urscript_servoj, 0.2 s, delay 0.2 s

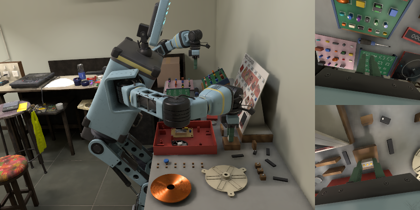R joints 123 54 -96 101 91 -86 47, 523 -302 51, 0 -1 -100, 0 -100 1, 31. L joints 131 74 -77 117 104 -109 44, 408 379 197, -1 0 -100, -2 -100 0, 12. Torso joints 361. Base. Camera 317 -1349 673, -10 91 -39, 99 8 -7
servoj([2.1509, 0.9408, -1.6760, 1.7597, 1.5863, -1.5083, 0.8139]) # right
rq_move(184) # right
servoj([2.2785, 1.2995, -1.3436, 2.0479, 1.8145, -1.9045, 0.7738]) # left
rq_move(227) # left
set_torso([0.361])
set_base([0.000, 0.000, 0.0000])

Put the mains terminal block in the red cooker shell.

servoj([2.2033, 0.9391, -1.6700, 1.7850, 1.6268, -1.5503, 0.8392]) # right
rq_move(255) # right
servoj([2.2733, 1.3017, -1.3468, 2.0498, 1.8111, -1.8994, 0.7721]) # left
set_torso([0.363])
